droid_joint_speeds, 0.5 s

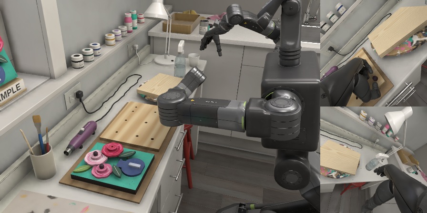R joints 94 94 -57 126 -105 93 -124, 390 -447 984, 0 1 -100, 88 -48 0, 96, tips 15 -12 123, 21 106 124, 4 106 125, -13 107 122, -28 104 102. L joints 91 -2 -93 91 44 -84 87, 483 -147 788, 0 0 -100, -99 17 0, 16, tips 17 -25 106, 17 -69 108, 6 -43 74, -10 -40 66, -22 -39 60. Torso joints 180. Base. Camera 129 1005 1500, 30 -81 -50, -94 -34 1

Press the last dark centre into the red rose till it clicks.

[0.00, 0.00, 0.00, 0.00, 0.00, 0.00, 0.00, 0.00, 0.000, 0.000, 0.000, 0.000, 0.000, 0.000, 0.000, 0.000, 0.000, 0.000, 0.000, 0.000, 0.000, 0.000, 0.000, -0.03, 0.00, -0.02, -0.01, -0.03, 0.02, 0.01, 0.86, 0.000, -0.007, -0.001, 0.000, 0.005, 0.000, 0.000, 0.000, 0.000, 0.000, 0.000, 0.000, 0.000, 0.000, 0.000, 0.000, 0.000, 0.000, 0.000]
